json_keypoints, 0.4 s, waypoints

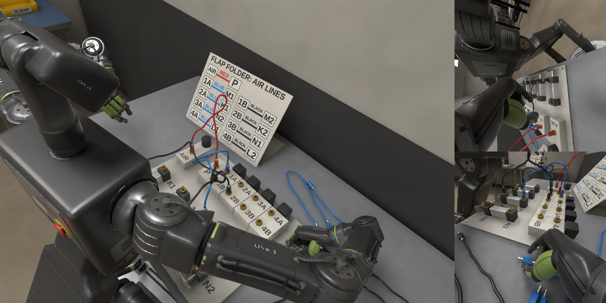R 318 -422 19, -55 9 -83, 16 99 0, 14, tips 15 26 124, 16 67 126, 6 44 74, -10 40 66, -21 39 59. L 292 236 212, 31 -53 -79, 86 50 0, 13, tips 15 -27 124, 15 -67 125, 6 -44 74, -10 -41 66, -21 -39 60. Base. Camera -120 -462 826, 58 40 -71, 61 -79 6
{"right": {"points": [383.9, -433.3, 119.1, 315.3, -439.3, 19.4, 320.8, -405.3, 19.5], "thumb": [14.9, 26.2, 124.0], "index": [15.6, 67.4, 125.5], "middle": [6.4, 43.9, 74.0], "ring": [-10.2, 40.1, 66.4], "little": [-21.3, 39.4, 59.4]}, "left": {"points": [254.7, 299.1, 306.8, 305.9, 244.0, 211.8, 277.6, 227.6, 211.7], "thumb": [14.6, -27.4, 124.1], "index": [15.0, -66.6, 125.2], "middle": [6.2, -43.6, 74.1], "ring": [-10.0, -40.6, 66.5], "little": [-20.9, -38.8, 59.8]}, "base": [0.0, 0.0, 0.000]}

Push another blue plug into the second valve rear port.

{"right": {"points": [384.6, -434.0, 105.6, 315.8, -440.0, 6.0, 321.4, -405.9, 6.1], "thumb": [15.1, 25.9, 124.1], "index": [15.5, 67.7, 125.6], "middle": [6.4, 43.9, 74.1], "ring": [-10.3, 40.3, 65.8], "little": [-21.1, 39.2, 58.9]}, "left": {"points": [254.9, 299.0, 306.7, 306.1, 243.9, 211.7, 277.8, 227.5, 211.6], "thumb": [14.3, -27.5, 124.4], "index": [15.1, -66.5, 125.4], "middle": [6.1, -43.8, 74.4], "ring": [-10.0, -40.7, 65.9], "little": [-20.7, -38.7, 59.8]}}
